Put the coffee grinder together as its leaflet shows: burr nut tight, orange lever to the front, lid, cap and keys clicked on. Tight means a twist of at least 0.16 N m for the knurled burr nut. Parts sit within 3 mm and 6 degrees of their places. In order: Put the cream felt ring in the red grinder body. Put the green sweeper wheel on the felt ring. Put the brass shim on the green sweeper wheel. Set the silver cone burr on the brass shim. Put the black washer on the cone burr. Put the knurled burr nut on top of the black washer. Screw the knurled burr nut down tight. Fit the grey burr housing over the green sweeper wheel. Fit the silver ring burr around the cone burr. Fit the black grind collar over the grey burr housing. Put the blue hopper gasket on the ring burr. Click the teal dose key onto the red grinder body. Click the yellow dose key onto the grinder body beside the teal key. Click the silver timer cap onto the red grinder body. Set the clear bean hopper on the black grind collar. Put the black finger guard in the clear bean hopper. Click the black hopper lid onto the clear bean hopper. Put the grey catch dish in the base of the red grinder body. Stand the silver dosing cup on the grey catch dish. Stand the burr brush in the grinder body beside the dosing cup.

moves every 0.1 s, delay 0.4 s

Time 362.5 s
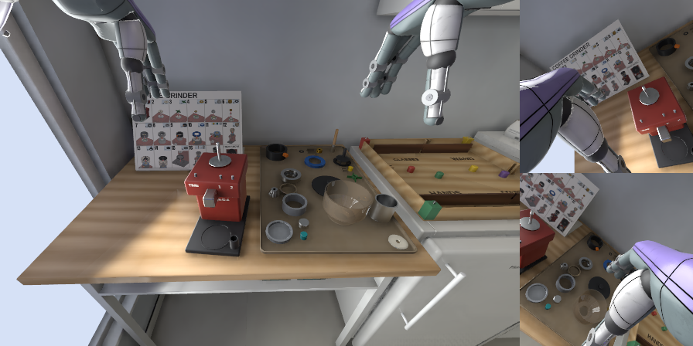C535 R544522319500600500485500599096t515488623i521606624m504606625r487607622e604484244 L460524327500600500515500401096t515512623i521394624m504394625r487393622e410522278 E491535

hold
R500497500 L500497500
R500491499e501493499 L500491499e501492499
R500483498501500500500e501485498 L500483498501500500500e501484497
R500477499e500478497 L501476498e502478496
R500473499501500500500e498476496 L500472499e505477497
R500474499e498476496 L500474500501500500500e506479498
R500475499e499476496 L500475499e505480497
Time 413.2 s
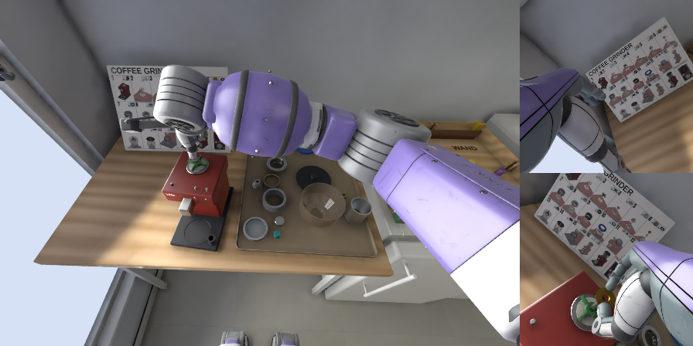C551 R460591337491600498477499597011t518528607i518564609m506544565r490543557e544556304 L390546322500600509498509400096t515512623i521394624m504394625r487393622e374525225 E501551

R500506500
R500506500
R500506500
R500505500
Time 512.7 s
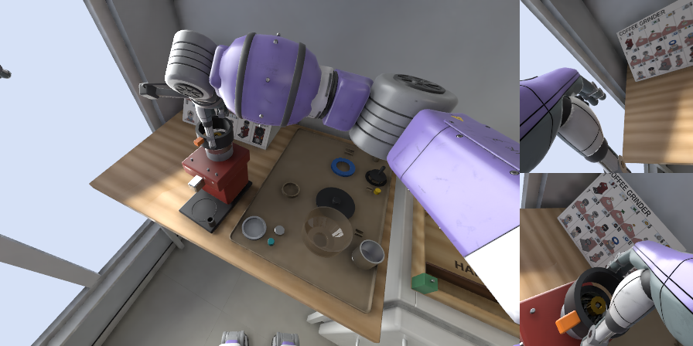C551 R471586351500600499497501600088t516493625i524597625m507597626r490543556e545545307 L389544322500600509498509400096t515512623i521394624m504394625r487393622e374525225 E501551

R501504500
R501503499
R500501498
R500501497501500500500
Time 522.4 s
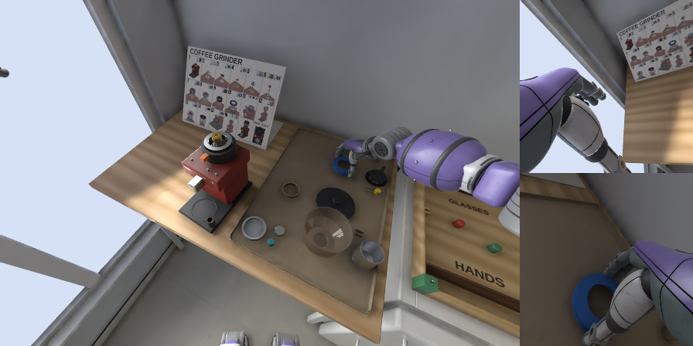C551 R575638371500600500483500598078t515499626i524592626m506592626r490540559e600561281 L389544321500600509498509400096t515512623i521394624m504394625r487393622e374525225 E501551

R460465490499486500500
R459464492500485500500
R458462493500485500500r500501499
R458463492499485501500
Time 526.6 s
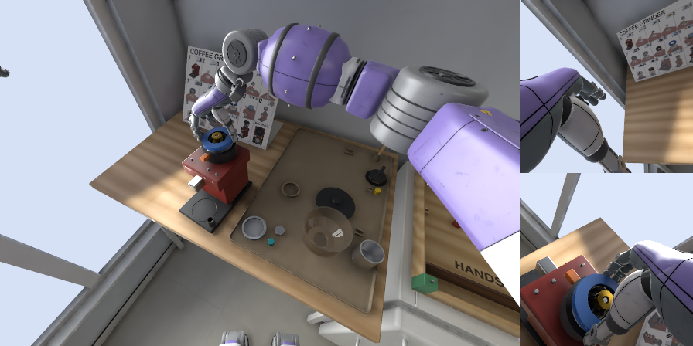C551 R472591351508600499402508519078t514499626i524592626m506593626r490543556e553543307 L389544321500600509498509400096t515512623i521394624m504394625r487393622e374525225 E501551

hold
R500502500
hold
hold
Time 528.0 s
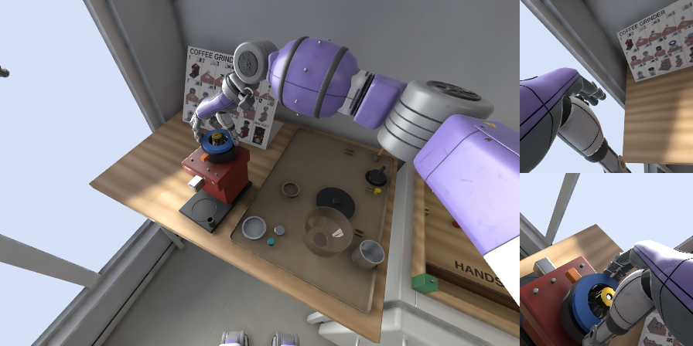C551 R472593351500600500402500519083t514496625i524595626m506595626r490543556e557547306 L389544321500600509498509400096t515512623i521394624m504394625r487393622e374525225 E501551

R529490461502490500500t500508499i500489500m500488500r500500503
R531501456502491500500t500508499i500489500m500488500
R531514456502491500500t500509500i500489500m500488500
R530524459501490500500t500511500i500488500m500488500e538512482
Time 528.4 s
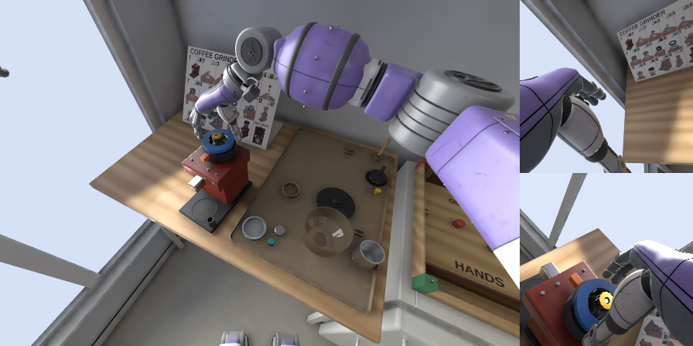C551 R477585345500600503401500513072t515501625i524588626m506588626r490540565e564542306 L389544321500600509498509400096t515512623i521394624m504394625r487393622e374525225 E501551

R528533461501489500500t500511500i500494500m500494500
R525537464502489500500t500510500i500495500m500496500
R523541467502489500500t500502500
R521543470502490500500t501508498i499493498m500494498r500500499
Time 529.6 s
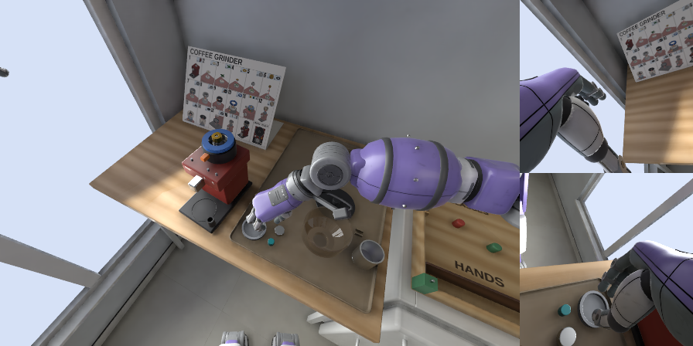C551 R507626303496599513405500470019t516530623i523564624m506565624r490540565e598561282 L389544321500600509498509400096t515512623i521394624m504394625r487393622e374525225 E501551

R500500500500500500500i500501500
hold
hold
hold
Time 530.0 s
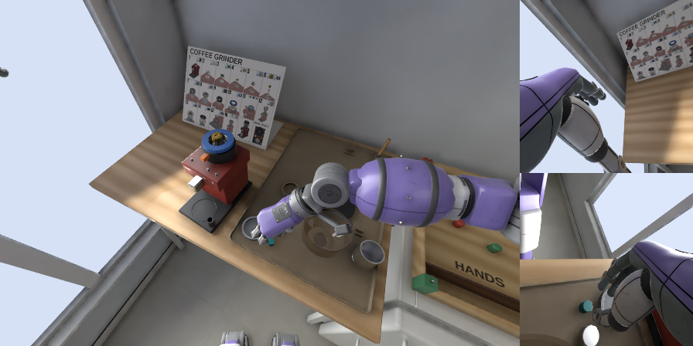C551 R508632301496599513405500468027t515526624i524569625m506568625r490540566e598564281 L389544321500600509498509400096t515512623i521394624m504394625r487393622e374525225 E501551

hold
hold
R500499500
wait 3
R500508500
R500515500
R500520499
R500521500
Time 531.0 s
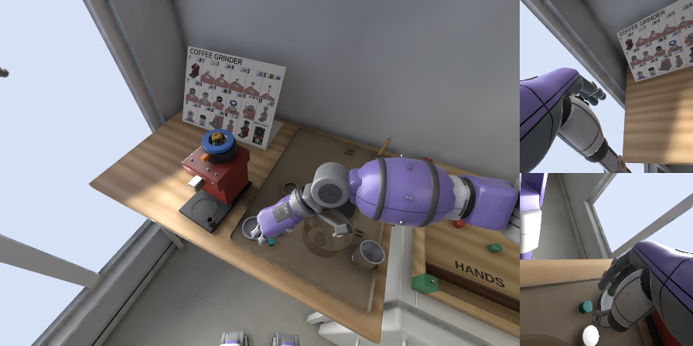C551 R508632301496599513405500468029t515525624i524569625m506569625r490540566e598564281 L389544321500600509498509400096t515512623i521394624m504394625r487393622e374525225 E501551

R500518500
R500512500t500503500i500498500m500498500
R500506500t500506500i500496500m500495500
Ri500496500
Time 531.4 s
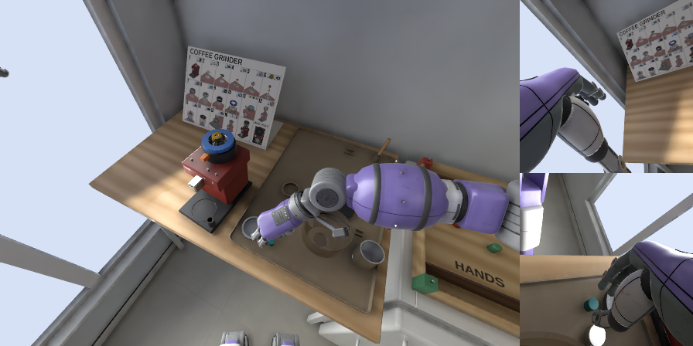C551 R508637301496599513405500468029t515525624i524569625m506569625r490540566e597567280 L389544321500600509498509400096t515512623i521394624m504394625r487393622e374525225 E501551

Rt500505500i500496500m500495500
Rt500504500i500496500m500495500
Rt500504500i500496500m500495500
R500499500t500504500i500495500m500495500
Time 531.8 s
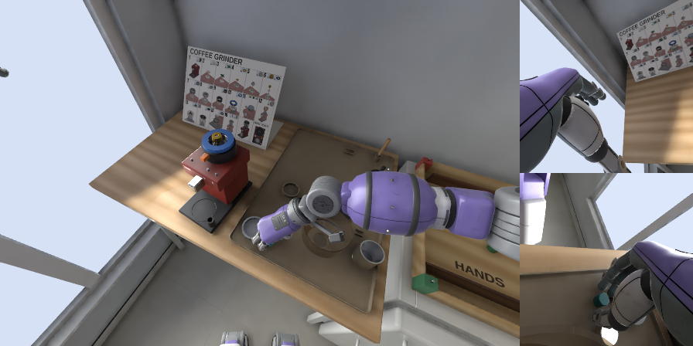C551 R508643301496599513405500468022t515529624i524566625m506565625r490540566e596569279 L389544321500600509498509400096t515512623i521394624m504394625r487393622e374525225 E501551

Rt500499500i500495500m500501500
Rt500502500i500499500m500499500
Rt501507498i499499499m500497499
Rt501512497i499498499m500495498r500500497
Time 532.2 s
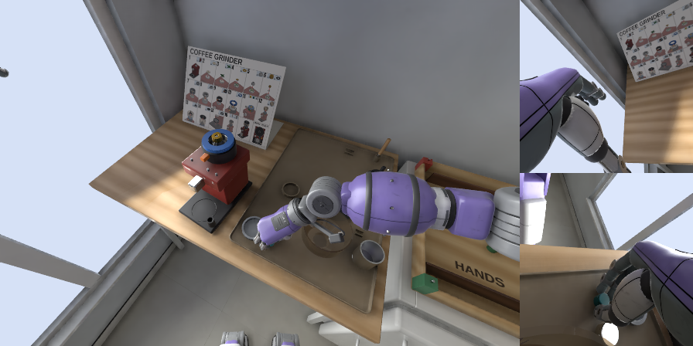C551 R508643301496599513405500468014t515532625i524562625m506561625r490540566e596569279 L389544321500600509498509400096t515512623i521394624m504394625r487393622e374525225 E501551

R500499500t501508498i499498499m500497499
R500492500i499497499m500496498r500500497
R498483501t500508497i499496498r500500497
R494471505500499500500
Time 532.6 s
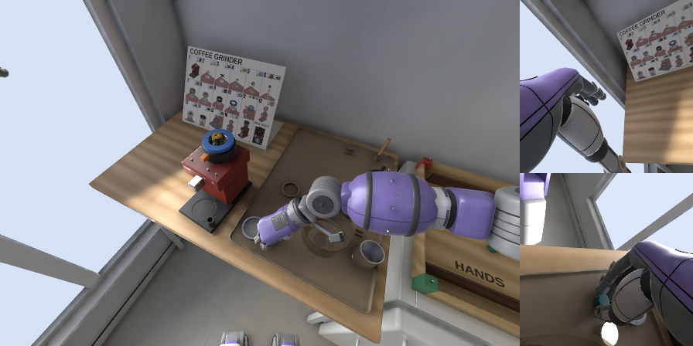C551 R508643301496599513405500468012t515533625i524561625m506560626r490540566e596569280 L389544321500600509498509400096t515512623i521394624m504394625r487393622e374525225 E501551

R489461509r500500497e497483514
R483455514500498500500r500501497e491480519
R480454516e486481521
R477452518500498500500t501509497r500501498e483481522
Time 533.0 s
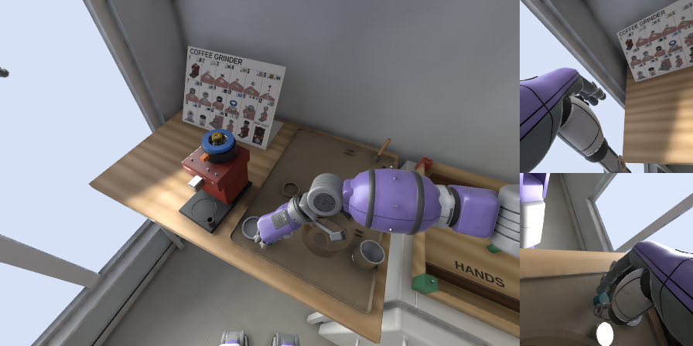C551 R508639302496599513405500468011t515534625i523561625m506559625r490540562e597568280 L389544321500600509498509400096t515512623i521394624m504394625r487393622e374525225 E501551

R475455518m500496498r500501498e480482523
R474457519500498500500i500496499e476482522
R472459519t500509498m500495498r500501499e473482522
R471461521500498500500i499495499r500501499e470482521
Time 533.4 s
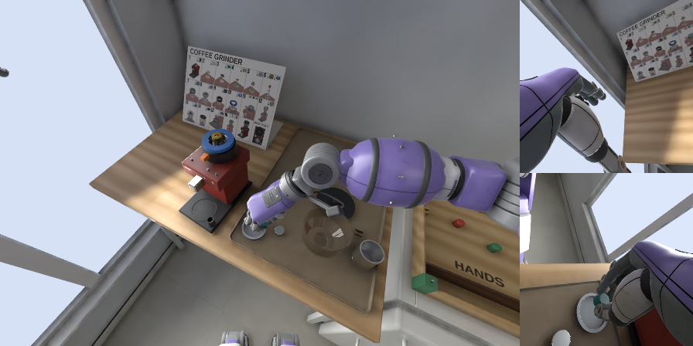C551 R500619308495599513406500466011t515534624i523561625m506559625r490541558e592558289 L389544321500600509498509400096t515512623i521394624m504394625r487393622e374525225 E501551

R469466524t500510497m499495498e466484520
R464474529500499501500e459487519
R460486530500498501500t501512497
R460496529t501511497m500494498
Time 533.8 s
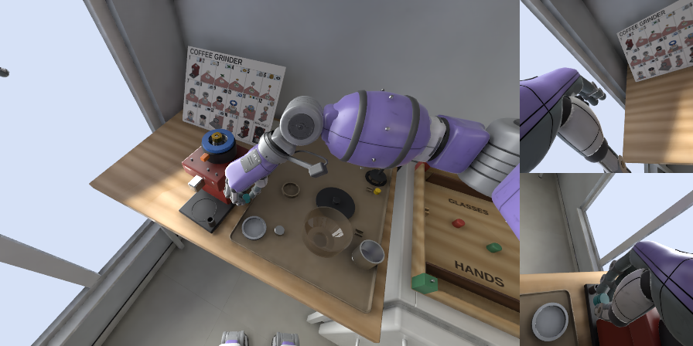C551 R489601316495599513407500463011t515534624i524561625m507559625r490542556e580551299 L389544321500600509498509400096t515512623i521394624m504394625r487393622e374525225 E501551

R465502526501499500500
R479511517 L500500500
R493516507
R501513501
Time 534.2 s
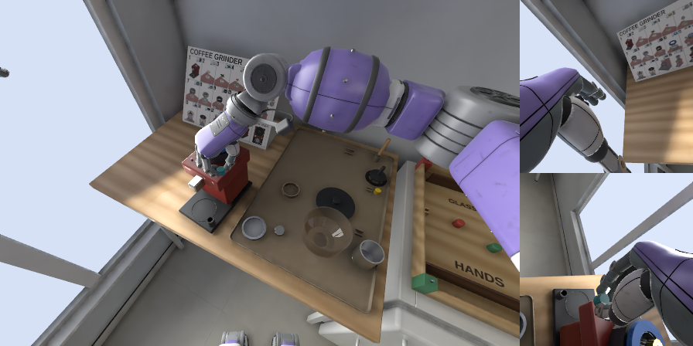C551 R473591328494599512408499461010t515535624i524561625m506559625r490543556e561547305 L389544321500600509498509400096t515512623i521394624m504394625r487393622e374525225 E501551

R502506500
hold
hold
hold
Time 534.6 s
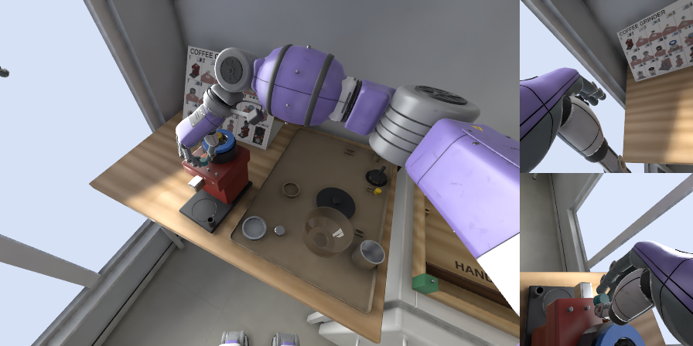C551 R466595334494599512408500460010t515535624i524561625m506559625r490543556e554549306 L389544321500600509498509400096t515512623i521394624m504394625r487393622e374525225 E501551

hold
hold
R501502499502499501500
R502503498505499502500
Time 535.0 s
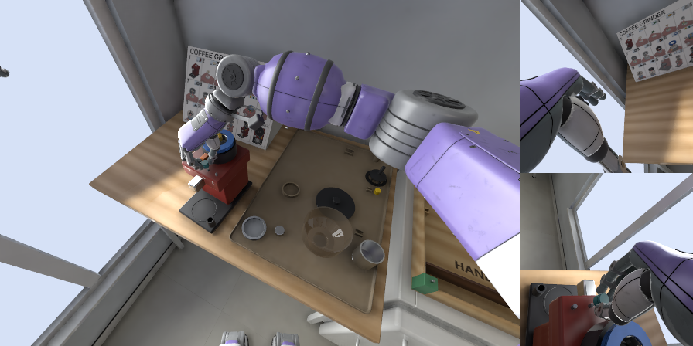C551 R466596334494599513408500460010t515535624i524561625m506559625r490543556e554550306 L389544321500600509498509400096t515512623i521394624m504394625r487393622e374525225 E501551

R503503498506500503500
R503503499506501503500
R501504499
R501505500
R500506500
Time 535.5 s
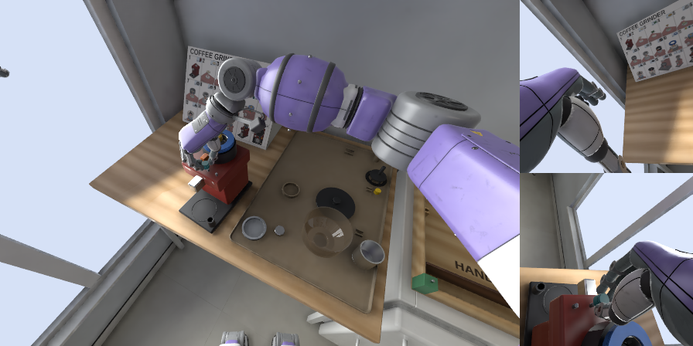C551 R466597333492598518409500460010t515535624i524561625m506559625r490543556e558551305 L389544321500600509498509400096t515512623i521394624m504394625r487393622e374525225 E501551

R500506500
R500505500
R500505500
R500506499e500499500
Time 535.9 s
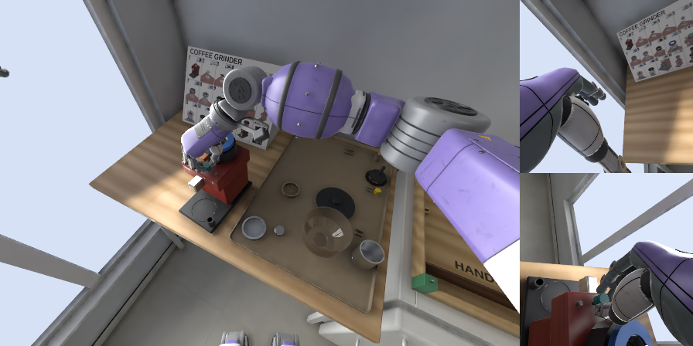C551 R467599333490597522408500460010t515535624i524561625m506559625r490543556e559552305 L389544321500600509498509400096t515512623i521394624m504394625r487393622e374525225 E501551

R500505499
R501504499
hold
hold
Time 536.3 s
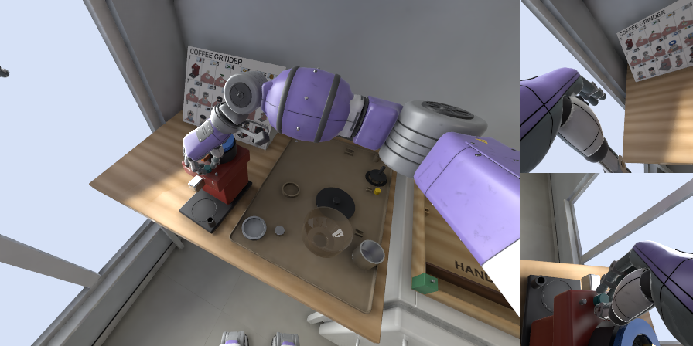C551 R467601333490597522408500460010t515535624i524561625m506559625r490543556e559553304 L389544321500600509498509400096t515512623i521394624m504394625r487393622e374525225 E501551

R500500500500500500500 L500498499501500500500
hold
hold
hold
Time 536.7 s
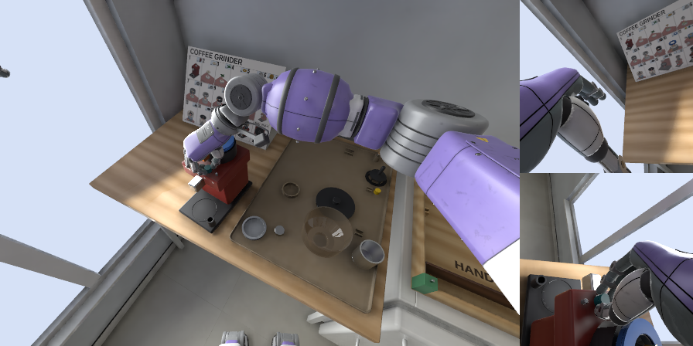C551 R467602333490597522408499460010t514534624i523560625m506559625r490543556e559552305 L389544322500600509498509400096t515512623i521394624m504394625r487393622e374525225 E501551

R500500500 L500499500
hold
hold
hold
Rt501510497
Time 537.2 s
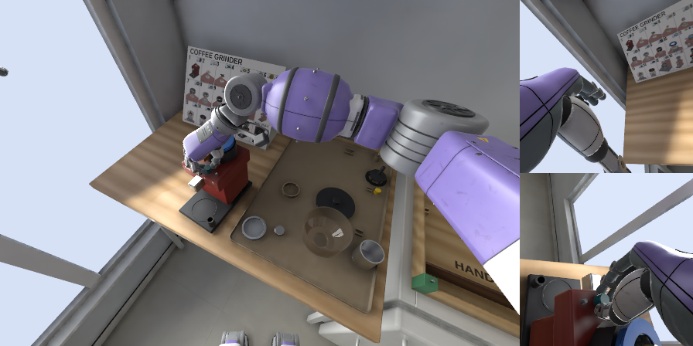C551 R467601333490597522408500460010t514534624i524560625m506559626r490543556e559552305 L389543321500599510498510401096t515512623i521394624m504394625r487393622e374525224 E501551

R500502500t500505499i500498500m500497499
R501504500t500499500i500501500m500501500
R501504500
R501504500500499499500t500499500i500502500m500502500
Rt500498500i500503500m500502500
R501502500t500497500i500505501m500503500
R501493500t501495500i500508501m500505500r500498504
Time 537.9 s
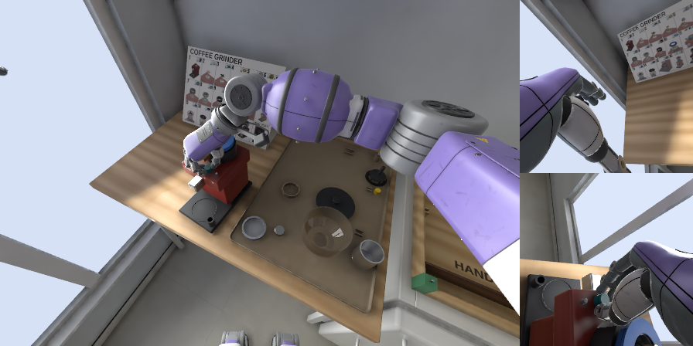C551 R467602334490597522408499460013t514533625i523561625m506560626r490543556e559553305 L389543321500599510498510401096t515512623i521394624m504394625r487393622e374525225 E501551

R501481500i501509501r500499505
R499465499i501504500r500499505
R499455498i500499500r500499506
R499458498i500497500r500499505
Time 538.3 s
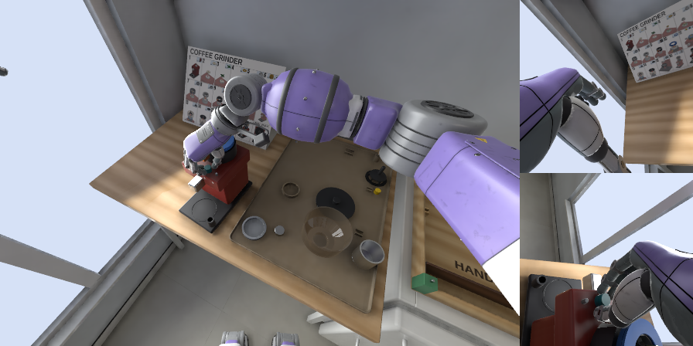C551 R467602333490597522409500460017t514530625i523563625m506563626r490543556e559553305 L389543321500600510498510401096t515512623i521394624m504394625r487393622e374525224 E501551

R500468499r500499504e500480503
R500482499
hold
hold
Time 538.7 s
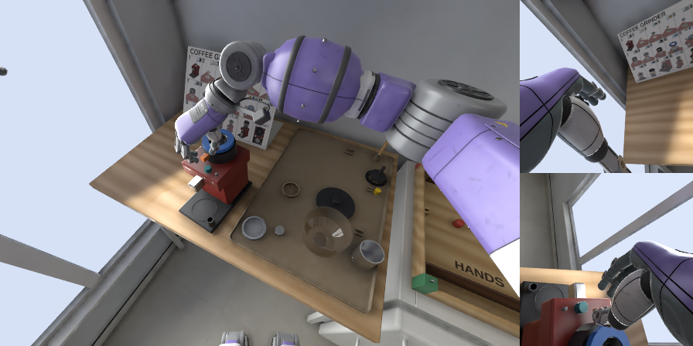C551 R467586333490597522409500460025t515527625i524568625m506567626r490541563e560546306 L389543321500599510498510401096t515512623i521394624m504394625r487393622e374525224 E501551

R500500501
hold
Rt500496501i500506502m500496497
Rt500484502i498519503m499484485
Rt500471501i496529501m499477467
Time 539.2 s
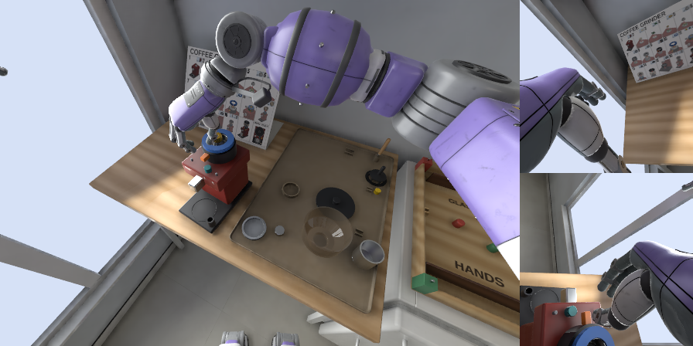C551 R467580332490597522409500459024t515527625i524566625m506567626r490540566e560541307 L389543321500600510498510401096t515512623i521394624m504394625r487393622e374525224 E501551

Rt500467497i492530496m500484462
Rt500476496i494520495m501495467
Ri495509497
Ri498506498m501500492
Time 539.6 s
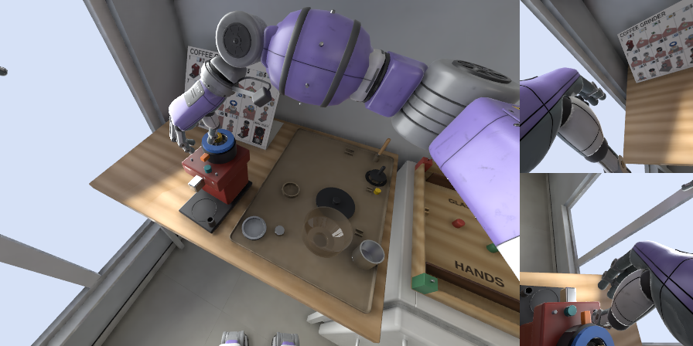C551 R467580333490597522409500460035t515517626i523580628m505555615r490540566e560541307 L389543321500599510498510401096t515512623i521394624m504394625r487393622e374525224 E501551

Rm500499497
hold
R502501500500501500500t500507502i500497501
R511504502500504500500t500513502i500491502
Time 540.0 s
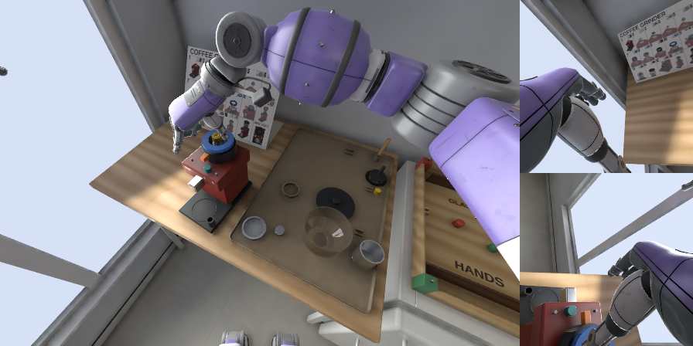C551 R467580333490597522409500459069t515489623i516602625m506544577r490540566e560541307 L389543321500599510498510401096t515512623i521394624m504394625r487393622e374525224 E501551

R522508504500509500500t500515501i500489501
R535512505500514500500t500511500i500488501
R543515505500517500500t500509500i500489500
R548516504500519501500t500511500i500489500
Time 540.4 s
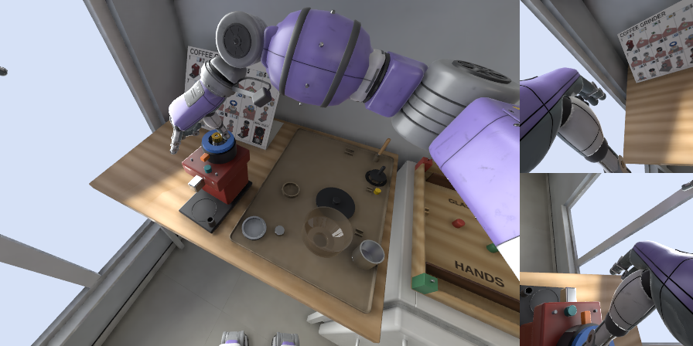C551 R467580333490597522408500460070t515489623i515605624m506543574r490540566e560541307 L389543321500599510498510401096t515512623i521394624m504394625r487393622e374525224 E501551

R549516504500520500500t500512500i500490500e546502479
R551518504500520500500t500510500i500489500e543501477
R551519505500520500500t500509500i500489500
R551520504500519500500t500508500i500489500
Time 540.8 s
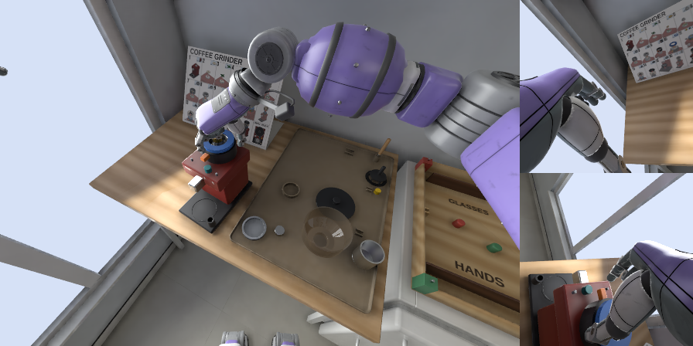C551 R481585335495597524403500478046t515505625i515589626m506543574r490540566e573543303 L389543321500599510498510401096t515512623i521394624m504394625r487393622e374525224 E501551

R549517504500519500500t500504500i500494500
R551518504500520499500t500504500i500496500
R551518504500520499500t500503499i500495499
R549518504500519500500t501510498i501489498m500500498r500501498
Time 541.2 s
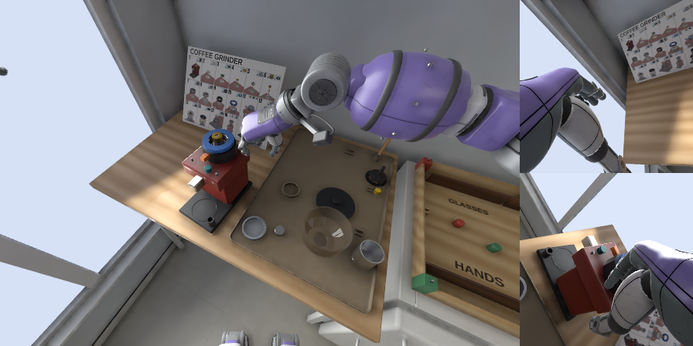C551 R502592337501597524400500507026t515518625i515576626m506543574r490540566e592545293 L389543321500599510498510401096t515512623i521394624m504394625r487393622e374525224 E501551

R549519505500520500500t500501500i500500499m500500501r500500501
R548518506500520499500i500503500m500500501r500500501e518500475
R548517506501519499500i499505501e515498477
R549516506500519500500
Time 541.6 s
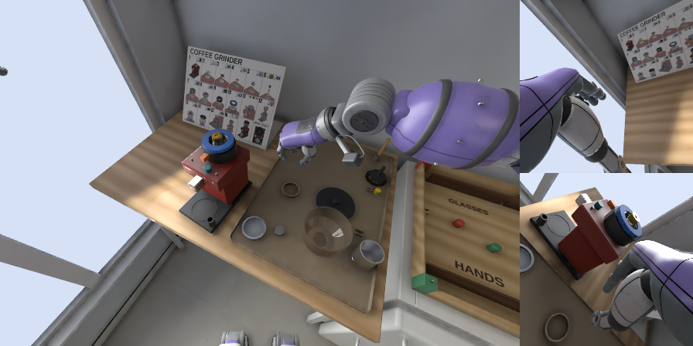C551 R527601339509597523408500539015t515525624i515567625m506543574r490540566e608548278 L389543321500599510498510401096t515512623i521394624m504394625r487393622e374525224 E501551

R550516505500520500500
R550516505500520499500
R549518504500520499500
R549519503501520499500
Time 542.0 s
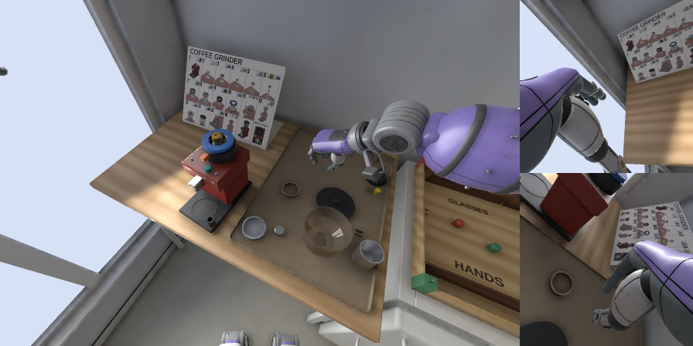C551 R545607341515597520420500561014t515526625i516568625m506543574r490540566e613548270 L389543321500599510498510401096t515512623i521394624m504394625r487393622e374525224 E501551

R547519503501519500500
R546519504500519500500
R546518505500520499500
R542519505500519499500
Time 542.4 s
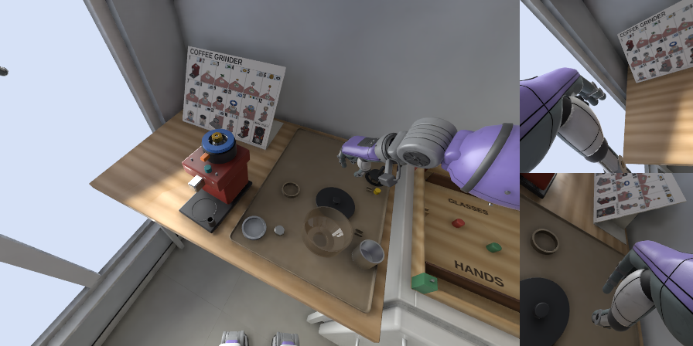C551 R566615343520597514442500581015t515525625i515568625m506543574r490540566e618548261 L389543321500599510498510401096t515512623i521394624m504394625r487393622e374525225 E501551

R536520505500517499500e498504502
R522520503501512500500
R508517501501505500500
R502513499500502499500
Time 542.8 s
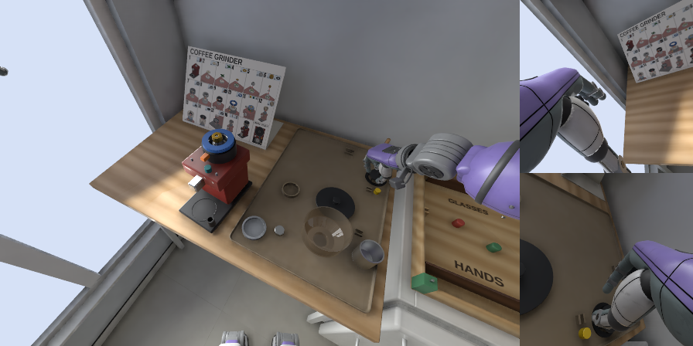C551 R587623344524597508467500594015t515525625i515568625m506543574r490540566e619550257 L389543321500599510498510401096t515512623i521394624m504394625r487393622e374525225 E501551

R500505500
hold
hold
R500508500
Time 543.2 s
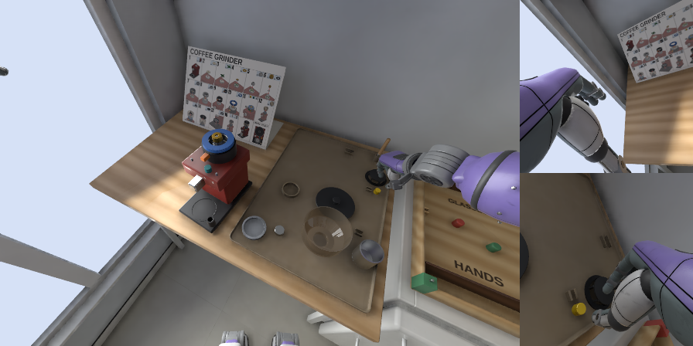C551 R597632345525597504485500599015t515525625i515568625m506543574r490540566e618553258 L389543321500600510498510401096t515512623i521394624m504394625r487393622e374525225 E501551

R500516499
R500520499
R500520500
R500517500
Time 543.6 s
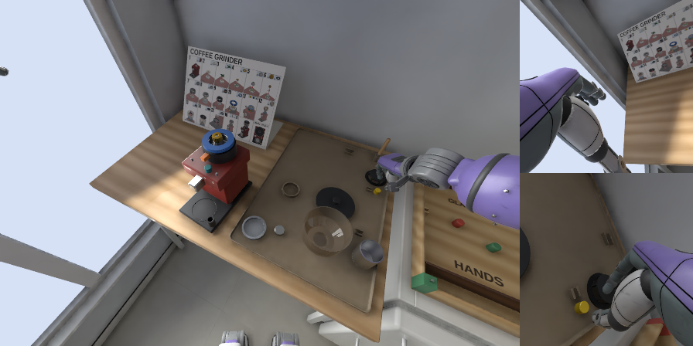C551 R597632345526597504485500599015t515525625i515568625m506543574r490540566e618553258 L389543321500600510498510401096t515512623i521394624m504394625r487393622e374525225 E501551

R500513500t500505500i500497500
Rt500507500i500495500
R499502500t500507500i500495500
Rt500506500i500494500
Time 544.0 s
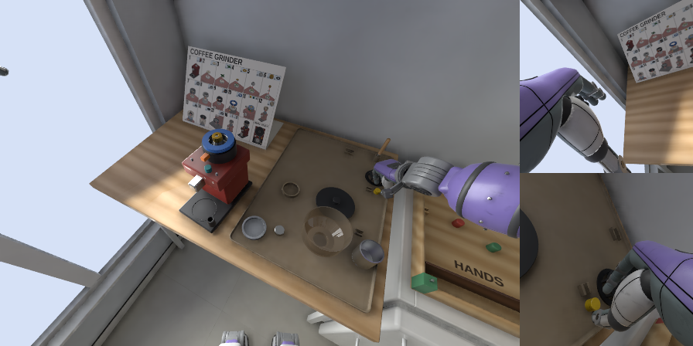C551 R597641345526597504485500599015t515525625i515568625m506543574r490540566e616558260 L389543321500600510498510401096t515512623i521394624m504394625r487393622e374525225 E501551

R500500500500499500500i500494500
Rt501504498i501495498m500500499r500500499
R500500500500500500500t501508497i501492497m500500497r500500497
Rt501509497
